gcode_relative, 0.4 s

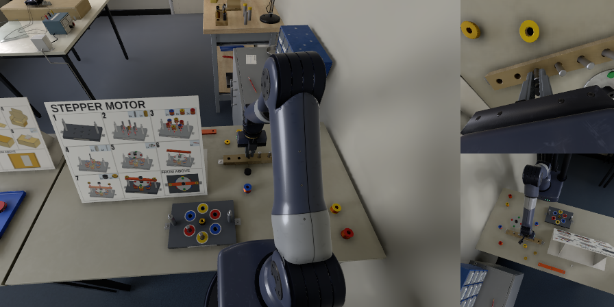R 542 34 49, -1 0 -100, 0 -100 0, 11. Base. Head -3 53. Camera 16 149 758, 60 -4 -80, -6 -100 0

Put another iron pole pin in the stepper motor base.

G91 G1 X-31.9 Y15.7 Z40.6 A0.0 B0.0 C0.0 S0.9
